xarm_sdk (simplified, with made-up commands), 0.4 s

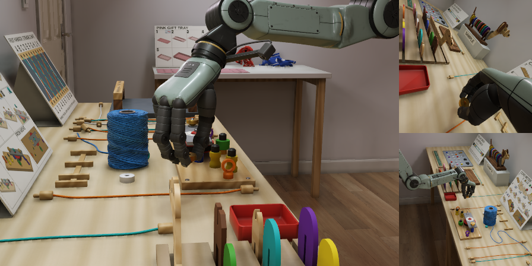R 600 347 90, 0 0 -100, 64 77 0, 19, tips 19 36 148, 30 74 150, 7 75 149, -13 52 67. Camera 514 1228 318, 7 -97 -21, -100 -8 1
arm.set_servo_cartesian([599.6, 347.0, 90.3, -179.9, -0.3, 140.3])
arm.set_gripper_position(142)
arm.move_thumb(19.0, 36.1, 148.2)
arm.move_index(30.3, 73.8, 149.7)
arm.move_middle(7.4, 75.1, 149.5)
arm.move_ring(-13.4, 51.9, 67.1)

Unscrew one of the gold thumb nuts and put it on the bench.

arm.set_servo_cartesian([595.3, 399.7, 60.3, -180.0, -0.1, 125.4])
arm.set_gripper_position(33)
arm.move_thumb(21.2, 59.2, 141.1)
arm.move_index(28.7, 63.5, 146.4)
arm.move_middle(7.4, 62.8, 144.3)
